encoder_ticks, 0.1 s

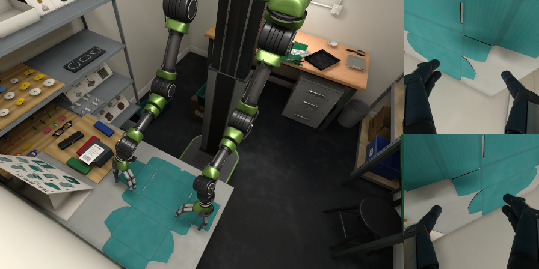R joints -2 23 55 -24 -60 -63, 699 -191 886, 47 34 -81, 2 92 39, 112, tips 0 -65 145, 12 64 147, -12 64 147. L joints -2 22 57 -24 -61 -62, 694 194 886, 48 -33 -81, -4 92 -39, 113, tips 0 65 145, 12 -65 146, -12 -65 146. Torso joints 787. Base. Camera 959 331 1979, -55 -24 -80, -48 88 6
2023,2315,2678,1779,1367,1330,112,0,-65,145,12,64,147,-12,64,147,2024,2302,2699,1779,1356,1338,113,0,65,145,12,-65,146,-12,-65,146,787,0,0,2048

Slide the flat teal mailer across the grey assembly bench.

2024,2347,2551,1753,1453,1377,113,0,-66,145,12,64,146,-12,64,146,2023,2330,2580,1754,1439,1384,113,0,65,145,12,-65,146,-12,-65,146,787,0,0,2048
